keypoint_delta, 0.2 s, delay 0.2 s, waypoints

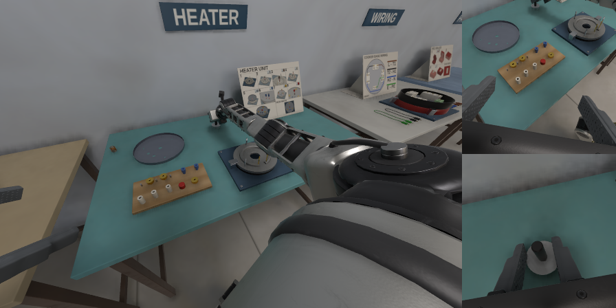R -81 407 747, -33 64 69, 90 0 43, 34. L -264 199 101, 24 60 76, 89 17 -42, 110. Base. Head -43 41. Camera 1261, 0 66 75, 100 0 0

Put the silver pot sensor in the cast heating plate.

R500500500504500502496500498 L499499500 B500500500
